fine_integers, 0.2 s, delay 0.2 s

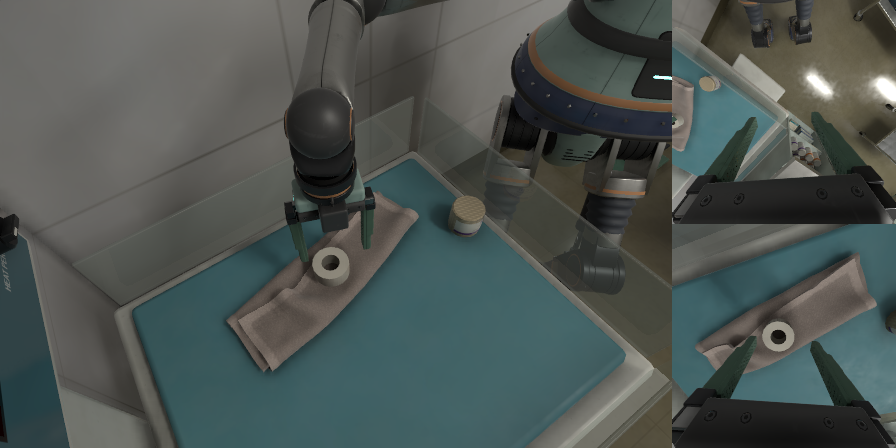R 495 -462 80, -1 -1 -100, -40 92 0, 80. L 411 -8 304, 0 0 -100, 0 100 0, 80. Camera 791 -361 573, -55 -18 -81, -21 97 -7
49473,-46209,7997,6435,-30676,91,8000,41085,-839,30428,14,-31409,2,8000

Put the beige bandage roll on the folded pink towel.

44755,-39031,10868,2504,-31213,184,8000,41081,-817,30400,16,-31410,4,8000
